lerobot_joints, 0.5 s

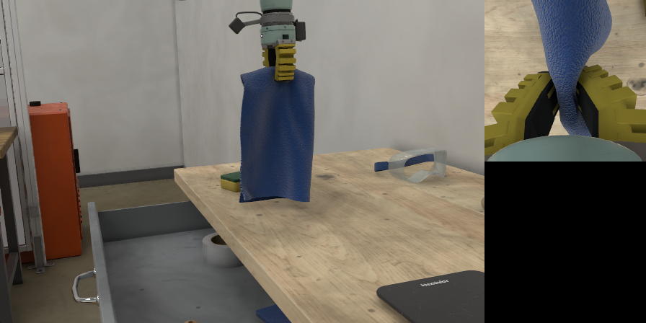R joints 77 3 -30 25 -66 -34 -49, 401 -276 1172, -5 -5 -100, 64 77 -7, 8. Torso joints 988. Camera -608 -718 1233, 86 46 -21, 46 -89 -3
{"j1.pos": 77.5, "j2.pos": 3.4, "j3.pos": -30.3, "j4.pos": 25.5, "j5.pos": -66.0, "j6.pos": -34.3, "j7.pos": -49.2, "grip.pos": 10, "t1.pos": 987.7}

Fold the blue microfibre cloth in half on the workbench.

{"j1.pos": 66.9, "j2.pos": 5.4, "j3.pos": -31.0, "j4.pos": 24.7, "j5.pos": -71.3, "j6.pos": -35.7, "j7.pos": -28.0, "grip.pos": 8, "t1.pos": 988.1}
